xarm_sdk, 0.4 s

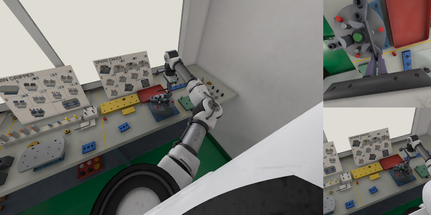R 762 -344 994, 0 1 -100, 100 -7 0, 7. Base. Head -26 49. Camera 240 -34 1479, 60 -29 -75, -44 -90 0
arm.set_servo_cartesian([761.6, -343.7, 993.5, -180.0, -0.3, 85.7])
arm.set_gripper_position(56)
base.move(0.0, 0.0, 0.0)
head.move(-25.8, 48.6)

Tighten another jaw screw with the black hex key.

arm.set_servo_cartesian([761.8, -343.5, 993.4, -179.7, -0.2, 38.4])
arm.set_gripper_position(2)
